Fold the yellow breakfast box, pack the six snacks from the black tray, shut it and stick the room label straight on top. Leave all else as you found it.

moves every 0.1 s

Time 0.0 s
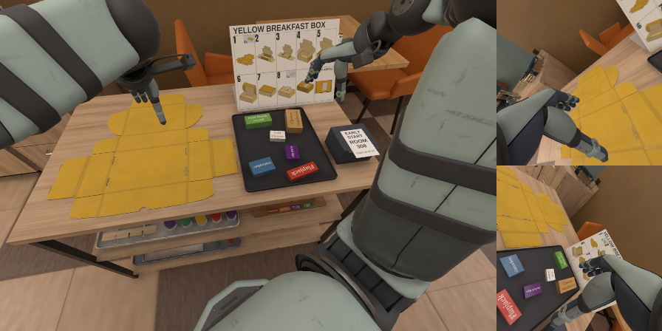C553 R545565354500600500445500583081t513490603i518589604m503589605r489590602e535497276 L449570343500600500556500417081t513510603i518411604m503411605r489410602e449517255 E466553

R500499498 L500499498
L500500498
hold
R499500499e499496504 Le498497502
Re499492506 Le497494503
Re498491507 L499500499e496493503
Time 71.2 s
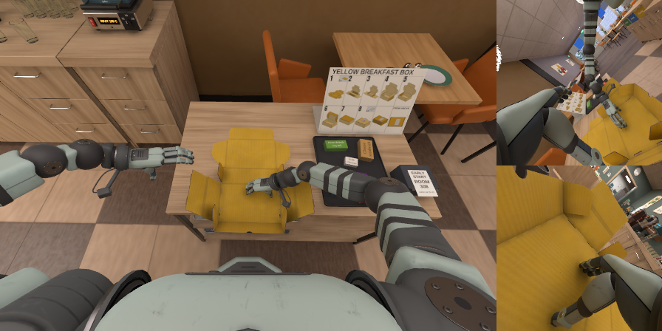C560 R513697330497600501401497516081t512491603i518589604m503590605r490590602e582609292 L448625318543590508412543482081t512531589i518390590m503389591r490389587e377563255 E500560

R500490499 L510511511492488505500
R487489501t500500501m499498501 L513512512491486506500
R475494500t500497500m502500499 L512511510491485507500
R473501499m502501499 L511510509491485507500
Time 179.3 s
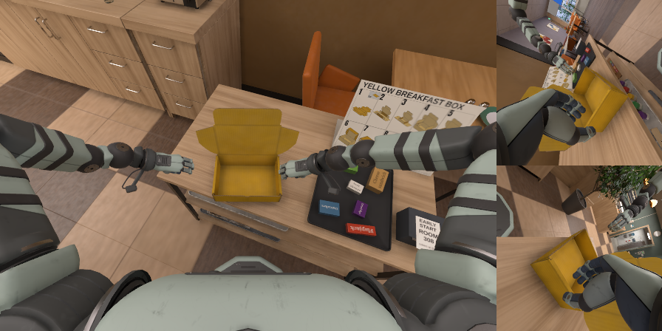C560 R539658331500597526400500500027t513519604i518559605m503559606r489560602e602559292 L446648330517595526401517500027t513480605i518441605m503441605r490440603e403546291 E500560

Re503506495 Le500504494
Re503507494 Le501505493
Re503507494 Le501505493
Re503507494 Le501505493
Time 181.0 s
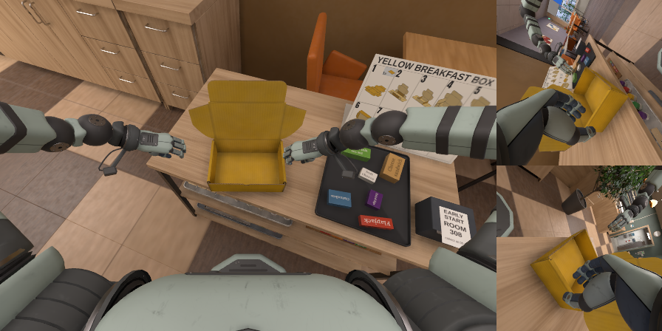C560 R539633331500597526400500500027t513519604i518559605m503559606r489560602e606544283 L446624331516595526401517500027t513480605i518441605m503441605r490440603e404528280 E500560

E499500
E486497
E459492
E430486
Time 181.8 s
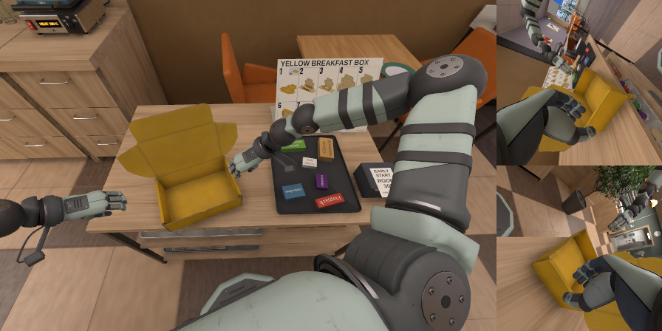C555 R496634336490597523408500460027t513519604i518559605m503559606r489560602e577545319 L411625299505595530410517460027t513480605i518441605m503441605r490440603e393529235 E476555

hold
hold
hold
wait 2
R518502510499504500500t500499500i500501500m500501499r501501500 Lt500501500i500499500m500499500r500499499
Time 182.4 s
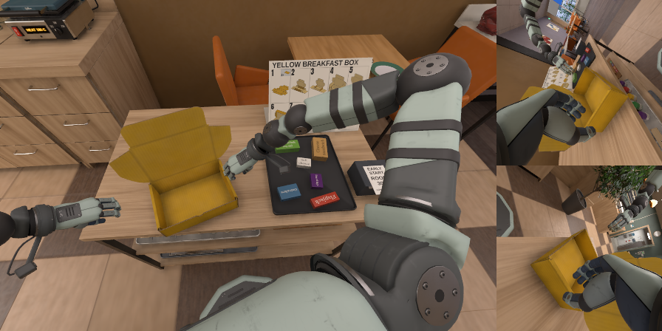C555 R494635336489597523409500458027t513519604i518559605m503559606r489560602e575545321 L410626297504595530411517458027t513480605i518441605m503441605r490440603e393529233 E475555

R536505521497507500500t500495500i500505500m500505499r501505500 Lt500505500i500495500m500495500r500496499
R543506525496508500500t500492500i500508500m500508500r500508500 Lt500508500i500492500m500492500r500492500
R543506525496508500500t500490500i500510500m500511500r500510500 Lt500510500i500491500m500491500r500491500
R541505525496508499500t500489500i500511500m500511500r500511500
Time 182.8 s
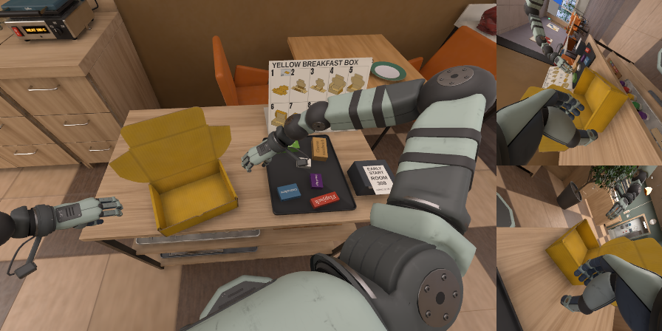C555 R511637346492598519405498468042t513512604i518567605m503567605r490567602e586549316 L410625297504595530411517458041t513487605i518433605m503433605r490433602e393529233 E475555

R541506524496508499500t500488500i500511500m500511500r500511500
R542506524497509499500t500488500i500511500m500511500r500511500
R543506523497509499500t500492500e512510494
R542506523496508499500e509510496
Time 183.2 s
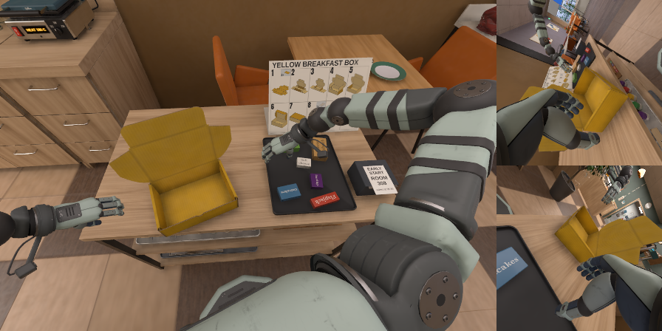C555 R529640357495599515402498481069t513498604i518580605m503580605r490581603e593552313 L410626297504595530411517458048t513491605i518431605m503430605r490430602e393529233 E475555

R541506524496508499500
R541507524496508499500
R541508524497508499500
R541507523497508499500
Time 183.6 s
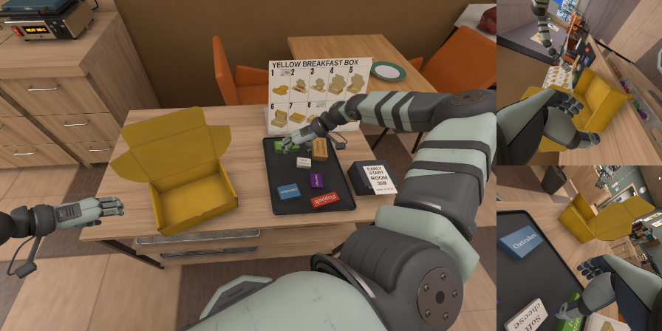C555 R548643367497600509400498493071t513497604i518581605m503581605r490582603e594556313 L410625297504595530411517458048t513491605i518431605m503430605r490430602e393529233 E475555

R541505524496509499500
R541505524496509499500
R541506524497508499500
R542507523497508499500
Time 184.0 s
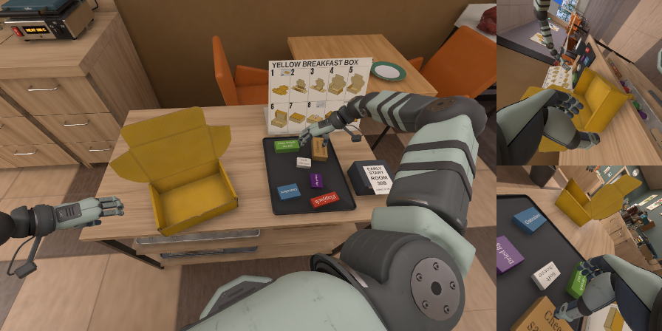C555 R566646378499600503400499506071t513497604i518581605m503581605r490582603e591562316 L410625297504595530411517458048t513491605i518431605m503430605r490430602e393529233 E475555

R538505522497508499500
R524503513
R507500503500502500500
hold
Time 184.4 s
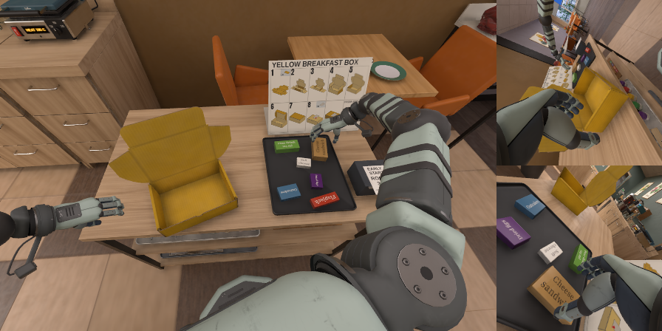C555 R576648384499600500401499513071t513497604i518581605m503581605r490582603e587570319 L410625296504595530411517458048t513491605i518431605m503430605r490430602e392529232 E475555

hold
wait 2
R500499499 L499500499
hold
hold
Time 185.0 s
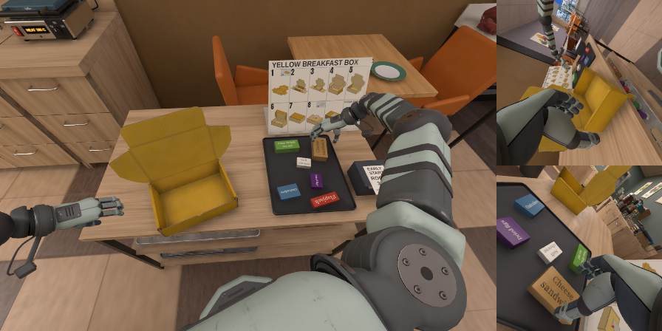C555 R576648384499600500401499514071t513497604i518581605m503581605r490582603e587570319 L410625296504595530411517458048t513491605i518431605m503430605r490430602e393529233 E475555

hold
R499508499
R499517500
R500520500
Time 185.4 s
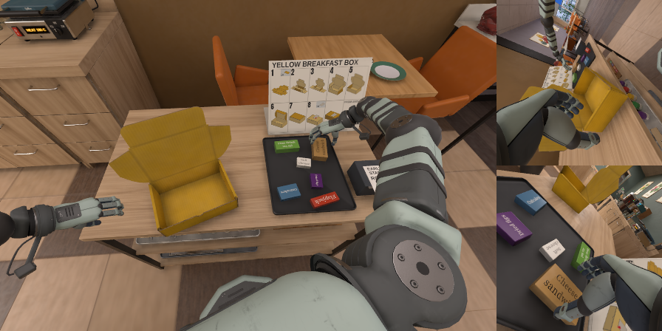C555 R576653385499600500401500514071t513497604i518581605m503581605r490582603e586574320 L410625297504595530411517458048t513491605i518431605m503430605r490430602e393529233 E475555

R500520500
R500522499
R499523498
R499514498
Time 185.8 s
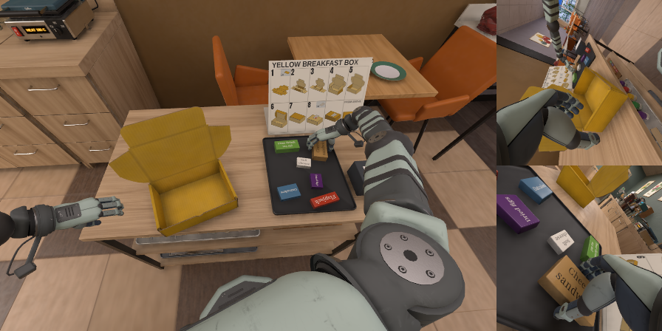C555 R576663385499600500401499514071t513497604i518581605m503581605r490582603e581586320 L410625296504595530411517458048t513491605i518431605m503430605r490430602e392529233 E475555

R499504498
hold
hold
hold
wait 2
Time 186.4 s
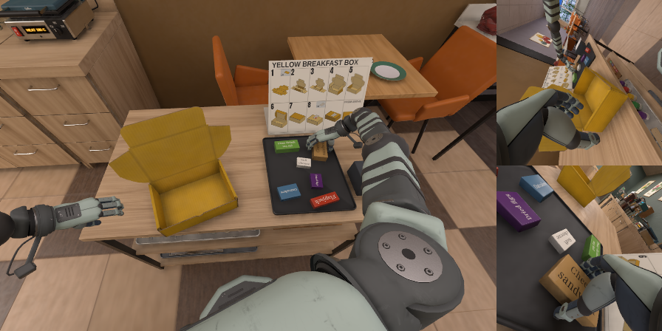C555 R576663385499600500401499514071t513497604i518581605m503581605r490582603e580588320 L410625296504595530411517458048t513491605i518431605m503430605r490430602e393529233 E475555

R499498497
hold
hold
hold
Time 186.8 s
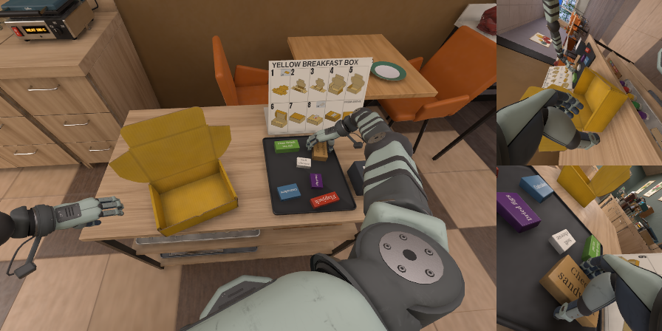C555 R576663385499600500401499514071t513497604i518581605m503581605r490582603e581587320 L410625296504595530411517458048t513491605i518431605m503430605r490430602e393529233 E475555

Rt500502500i500498500m500498500r500499500
Rt500505500i500495500m500494500r500496500
Rt500508500i500492500m500491500r500493500
Rt500510500i500490500m500490500r500490500
Rt500505500i500495500m500495500r500491500
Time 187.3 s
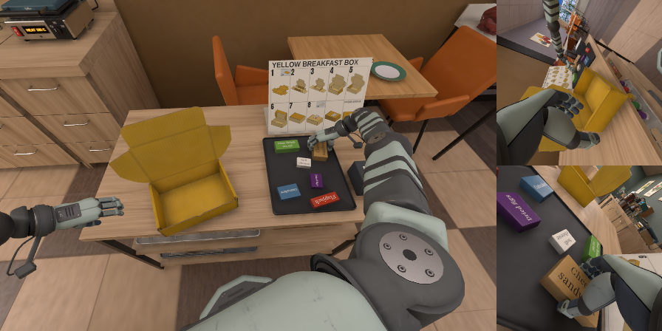C555 R576663385499600500401499514054t513505605i518572605m503572605r490573603e581587320 L410625296504595530411517458048t513491605i518431605m503430605r490430602e393529233 E475555

Rt500499500i500495500m500495500r500496500
Rt500508500m500498500
Rt501518499i500492500m501497500r500499500
R500496499t501527497i500489499m501495499r500497499
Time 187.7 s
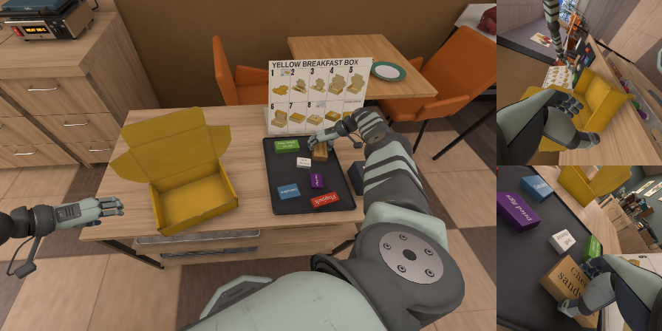C555 R576663385499600500401499514051t513507605i518571606m503571605r490571603e581587320 L410625296504595530411517458048t513491605i518431605m503430605r490430602e393529233 E475555

R500485499t501524497
R499473499t501524496i499486498m500492498
R497460496500499500500m500492499r500496500
R492455493
